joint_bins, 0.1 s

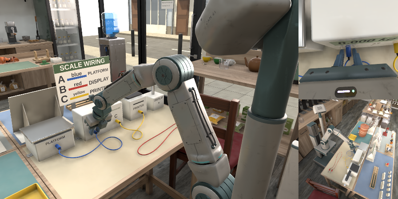R joints -4 22 6 102 -12 27 15, 654 87 48, 50 4 -86, 7 -100 0, 24. Torso joints 334. Base. Camera -177 472 568, 70 -61 -38, -66 -75 0

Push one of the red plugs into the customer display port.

129 123 129 132 129 128 127 56 128 128 128 128
